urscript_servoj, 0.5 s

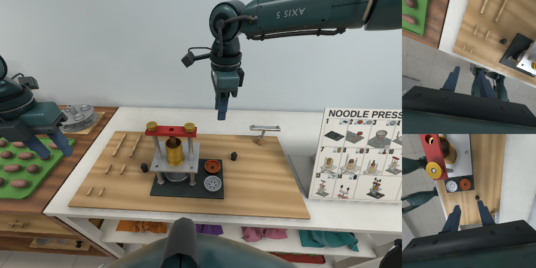R joints 122 22 -118 87 -59 78 146, 489 -95 272, 0 0 -100, 100 -2 0, 40. L joints 114 68 -105 114 101 -93 47, 401 311 243, 1 0 -100, 3 -100 0, 42. Torso joints 405. Base. Camera 112 -7 539, 73 -7 -68, -9 -100 0
servoj([2.1341, 0.3803, -2.0607, 1.5221, -1.0282, 1.3666, 2.5476]) # right
rq_move(163) # right
servoj([1.9831, 1.1869, -1.8240, 1.9918, 1.7542, -1.6244, 0.8188]) # left
rq_move(158) # left
set_torso([0.405])
set_base([0.000, 0.000, 0.0000])

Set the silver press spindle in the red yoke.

servoj([2.0329, 0.5092, -2.1735, 1.4040, -1.1006, 1.3112, 2.3532]) # right
servoj([1.9845, 1.1857, -1.8232, 1.9904, 1.7557, -1.6268, 0.8188]) # left
set_torso([0.404])
